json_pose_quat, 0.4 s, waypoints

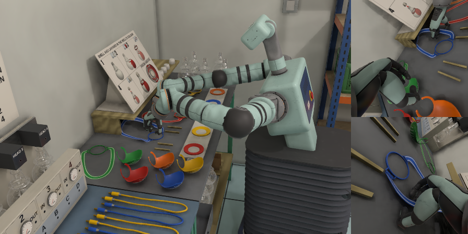R 647 163 798, 17 -5 -98, 29 96 0, 18, tips 13 15 91, 14 55 91, 5 37 63. L 516 389 919, 0 0 -100, -98 21 0, 9, tips 14 -24 91, 15 -55 92, 5 -37 63. Base. Camera -48 1399 1596, 37 -80 -47, -92 -40 -5
{"right": {"position": [0.647, 0.163, 0.798], "rotation": [0.086, 0.148, 0.985, -0.012], "gripper": 0.018, "thumb": [0.013, 0.015, 0.091], "index": [0.014, 0.055, 0.091], "middle": [0.005, 0.037, 0.063]}, "left": {"position": [0.516, 0.389, 0.919], "rotation": [0.003, -0.627, 0.779, 0.000], "gripper": 0.009, "thumb": [0.014, -0.024, 0.091], "index": [0.015, -0.055, 0.092], "middle": [0.005, -0.037, 0.063]}, "base": [0.000, 0.000, 0.000]}

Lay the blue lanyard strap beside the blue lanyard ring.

{"right": {"position": [0.647, 0.162, 0.796], "rotation": [0.086, 0.148, 0.985, -0.014], "gripper": 0.016, "index": [0.015, 0.048, 0.091]}, "left": {"index": [0.014, -0.054, 0.092]}}
